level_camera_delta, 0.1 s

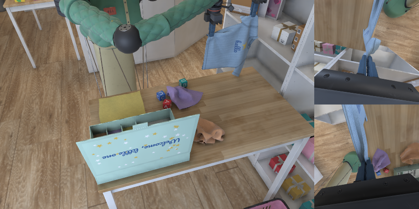R 260 632 1209, 0 100 0, 27 0 -96, 4. L 480 562 1272, 0 100 0, -27 0 96, 4. Base. Camera 962, -3 68 73, 100 4 0

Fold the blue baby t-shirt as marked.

R500501500500500500496 L500500500500500500502 B500500500
